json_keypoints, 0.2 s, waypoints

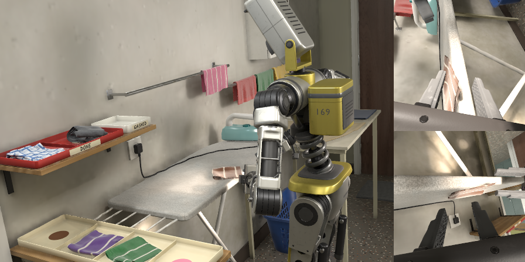R 300 -180 926, 64 65 -41, -71 70 0, 40. L 300 -33 882, 64 -73 -25, -3 30 -95, 44. Base. Camera -519 1482 1513, 55 -80 -24, -84 -54 -10
{"right": {"points": [223.4, -258.4, 975.3, 321.6, -201.3, 926.4, 279.0, -159.3, 926.6]}, "left": {"points": [223.5, 54.6, 912.0, 299.1, -23.1, 851.6, 301.2, -42.2, 912.3]}, "base": [0.0, 0.0, 0.000]}

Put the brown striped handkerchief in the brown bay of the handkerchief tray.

{"right": {"points": [223.5, -258.3, 975.4, 321.7, -201.1, 926.5, 279.1, -159.2, 926.7]}, "left": {"points": [229.9, 44.1, 912.2, 304.8, -37.8, 861.6, 305.7, -51.2, 904.2]}, "base": [-0.2, -0.1, 0.000]}
